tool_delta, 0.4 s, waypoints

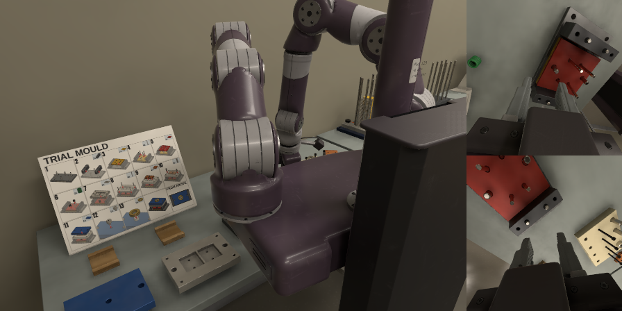R 152 507 858, 6 96 27, -14 -26 96, 40. L 9 525 881, 13 98 -16, 73 -21 -65, 40. Base. Camera 644, -2 44 90, 100 5 0

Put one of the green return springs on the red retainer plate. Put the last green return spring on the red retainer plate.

R423570522518481549510 L495456493506504470500 B500500500
